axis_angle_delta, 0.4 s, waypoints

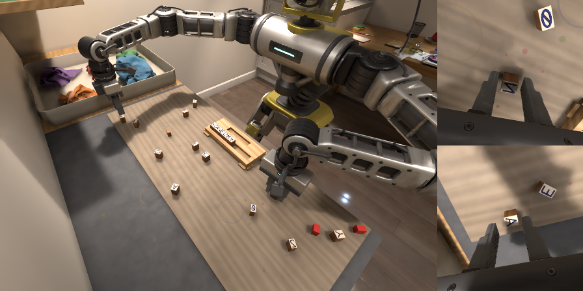R 551 -340 69, 0 0 -100, 3 100 0, 32. L 341 235 36, 0 0 -100, 14 -99 0, 31. Base. Camera 640 348 513, -43 -53 -73, -78 62 2

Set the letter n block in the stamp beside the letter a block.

left position: 0.0 0.0 0.0; gripper: 0.0
base: 0.0 0.0 0.0
